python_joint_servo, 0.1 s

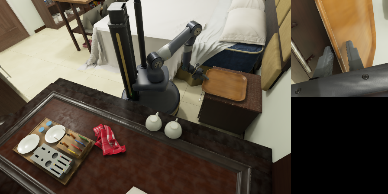R joints -29 66 112 -131 63 89, 516 78 9, 85 -31 -43, 41 -15 90, 26. Torso joints 95. Base. Camera 153 -998 996, -13 64 -75, 99 11 -8
arm.servo_j([-0.500, 1.158, 1.947, -2.280, 1.097, 1.547])
arm.gripper.move(0.026)
torso.move(0.095)
base.move(0.000, 0.000, 0.000)

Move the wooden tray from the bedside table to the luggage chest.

arm.servo_j([-0.495, 1.165, 1.935, -2.282, 1.103, 1.540])
